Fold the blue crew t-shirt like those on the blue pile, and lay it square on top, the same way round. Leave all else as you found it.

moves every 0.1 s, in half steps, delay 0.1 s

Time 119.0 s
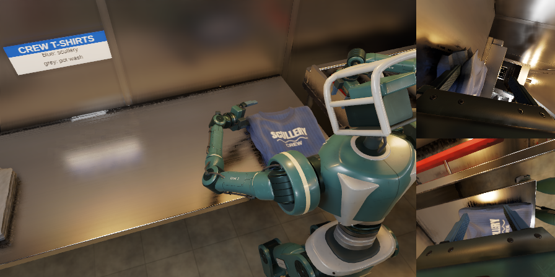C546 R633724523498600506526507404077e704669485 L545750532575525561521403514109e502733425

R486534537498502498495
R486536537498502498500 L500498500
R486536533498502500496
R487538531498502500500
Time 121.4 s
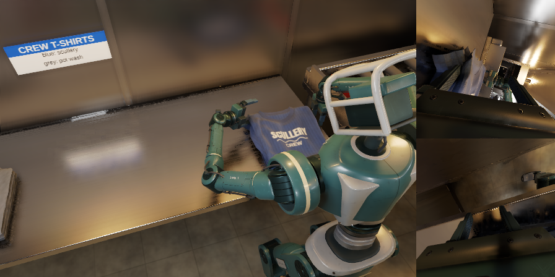C546 R625773544501600499521499402060e680690499 L545747532575525561520403514109e501732425

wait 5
R498498498
R496494499
R493492497
R493492497
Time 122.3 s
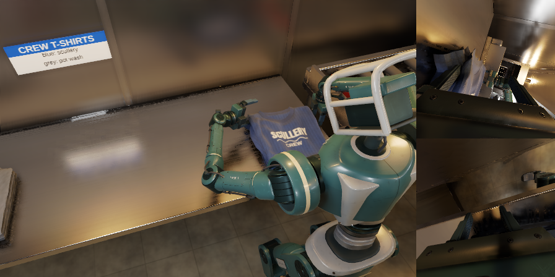C546 R625772544500600499521499402060e680690499 L545747532575525561520403514109e501732425

R491496498
R490498500
R489500498
R489500498
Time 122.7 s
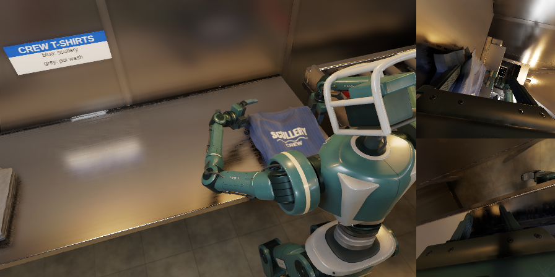C546 R623771544500600499521499402060e679690499 L545747532575525561520403514109e501732425

R491500498
R492500499
R489498498
R489498498
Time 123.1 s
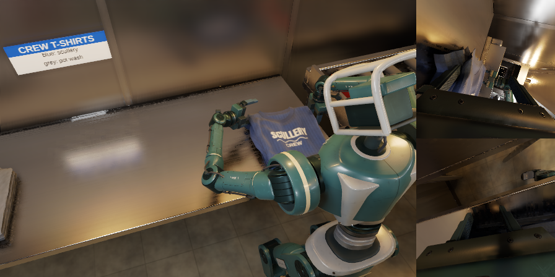C546 R621771543501600499521499402060e678690499 L545747532575525561521403514109e501732425

R491498498
R491500498
R489500496
R489500496
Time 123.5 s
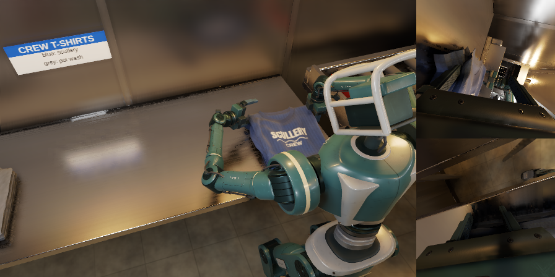C546 R619771543501600499521499402060e676690499 L545747532575525561521403514109e501732425

R489500498
R489500498
R489500496
R491500496
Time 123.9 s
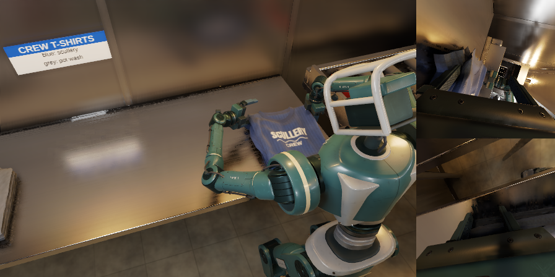C546 R617771542501600499521499402060e675690500 L545747532575525561520403514109e501732425

R493500497
R495498497
R496500499500498502500
hold
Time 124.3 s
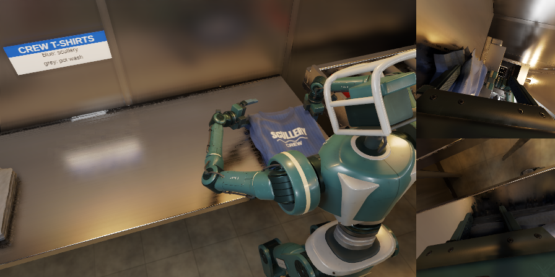C546 R615771541501600499521499402060e674690500 L545747532575525561521403514109e501732425

R500502500500500500500
R500500500
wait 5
R500502500
hold
hold
R498502500500498500500
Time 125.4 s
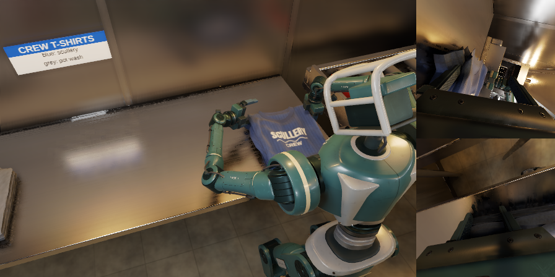C546 R615771542500600499521499402060e674690500 L545747532575525561521403514109e501732425

R496504501
R496504499
R493504497500498500500
R491504498
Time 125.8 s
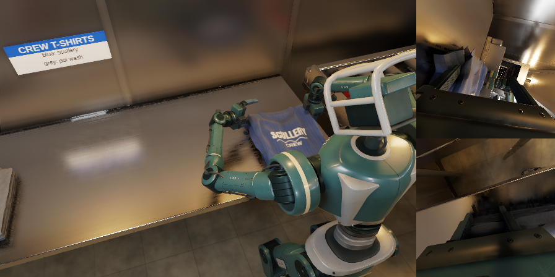C546 R615771542500600500522500402060e674690500 L545747532575525561521403514109e501732425

R491504498
R493504497498498500500
R493504497
R491506498498496500500
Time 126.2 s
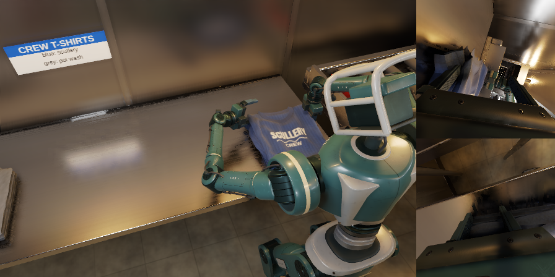C546 R614771542500600500523500403060e673690500 L545747532575525561521403514109e501732425

R491506498
R500500500500500500500
R504502499
hold
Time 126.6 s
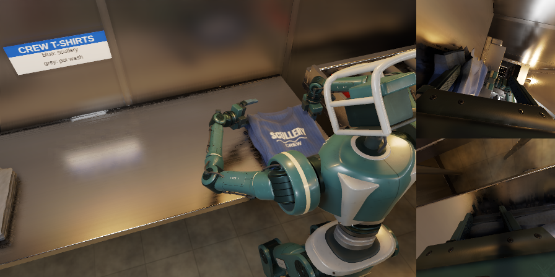C546 R614771541500600500523500403060e673690500 L545747532575525561520403514108e501732425

hold
R500502500
hold
R500502500498498498500
R502504500
L504502501
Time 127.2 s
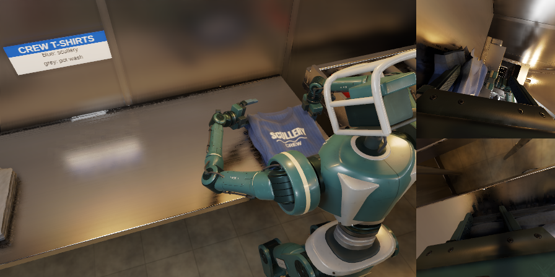C546 R614771542501600499524499403060e673690500 L545747532575525561521403514109e501732425

L507502503
L509500502
L507500503
L509500502
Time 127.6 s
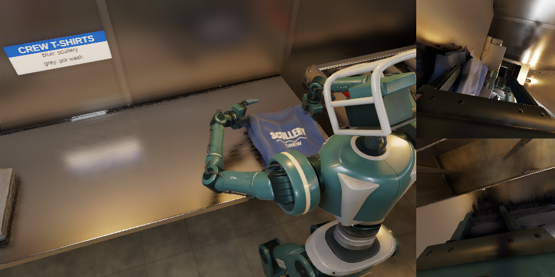C546 R614771542500600499524499403060e673690500 L546747533575525561520403515108e502732425

L509502502
L509502502
L509502504
L507502505
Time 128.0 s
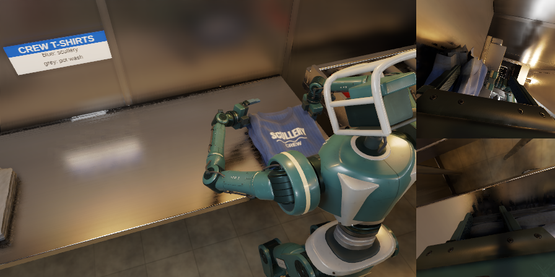C546 R614771542500600499524499403060e673690500 L548748533575525561521403514108e502733425

L507502505
L507502503
L509502502
L509502502
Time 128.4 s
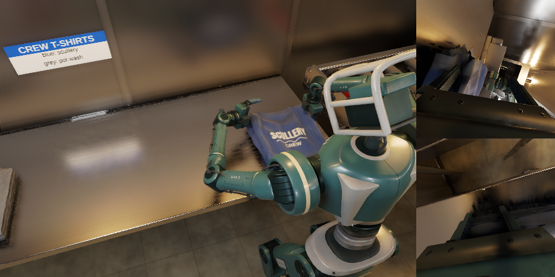C546 R614771542500600499524499403060e673690500 L550748534575525561521403514108e503733426

L509504502
L507504503
L507504503
L507502503
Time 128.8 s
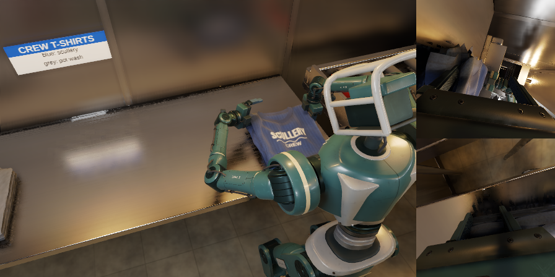C546 R614771542500600499524499403060e673690500 L551748534575525561521403514108e504733427

L509502502
L507502503
L504502501
L502502502
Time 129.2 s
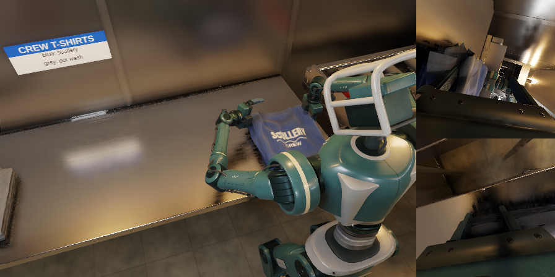C546 R614771542500600499524499403060e673690500 L552748535575525561521403514108e504733427

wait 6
L502500502
L507502503
L509502504
L507502505
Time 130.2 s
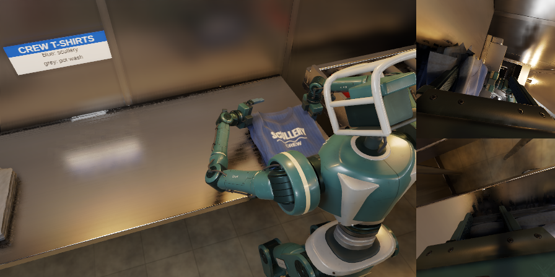C546 R614771542500600499524499403060e673690500 L553748535575525561521403514108e505733427

L507502505
L509502504
L511502502
L511500502
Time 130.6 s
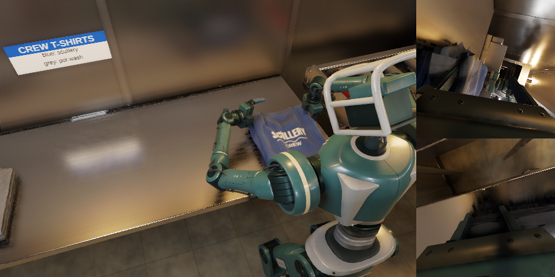C546 R614771542500600499524499403060e673690500 L554749535575525561521403515108e505733428

L509500502
L507500505
L507502505
L509500502
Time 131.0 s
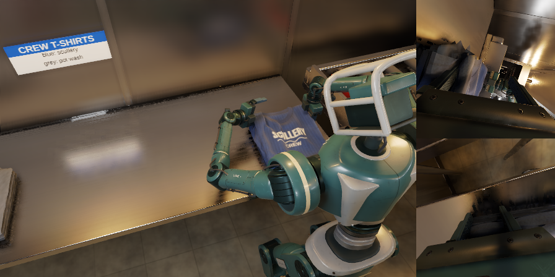C546 R614771542500600499524499403060e673690500 L556748536575525561521403515108e506733429

L507500503
hold
hold
hold
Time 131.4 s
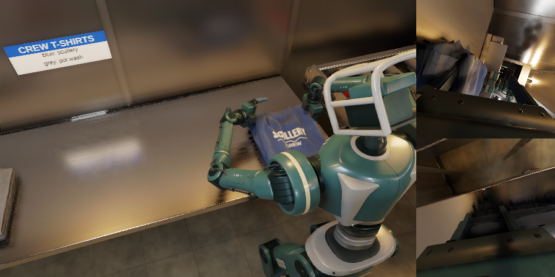C546 R614771542500600499524499403060e673690500 L557748536575525561521403515108e507733429

hold
L500496500
L500492500
L500488502
L502488502
L500490500
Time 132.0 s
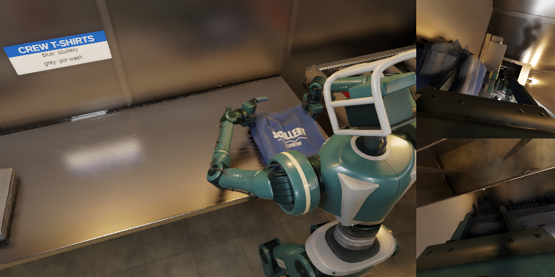C546 R614771542500600499524499403060e673690500 L557747536575525561521403515109e506733429

L498490500
L496490501
L494492501
L490496500
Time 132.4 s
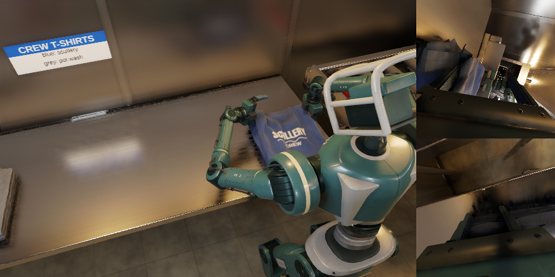C546 R614771542500600499524499403060e673690500 L557745536575525561521403515109e505732429

L487498498
L487500496
L487502496
L489500498
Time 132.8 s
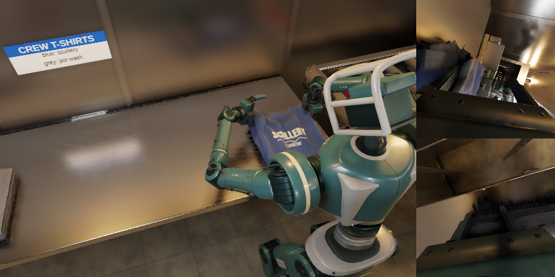C546 R614771542500600499524499403060e673690500 L555744536575525561520403514109e504732429

L489500498
L487500498
L487500498
L489500498
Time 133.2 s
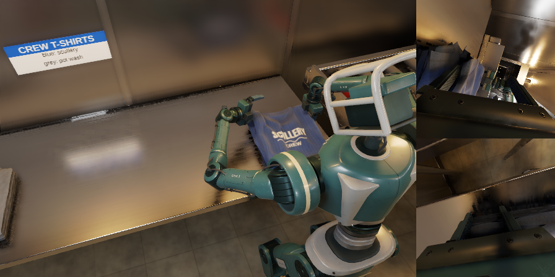C546 R614771542500600499524499403060e673690500 L552744535575525561521403514108e504732428

L492500499
hold
hold
L500500500
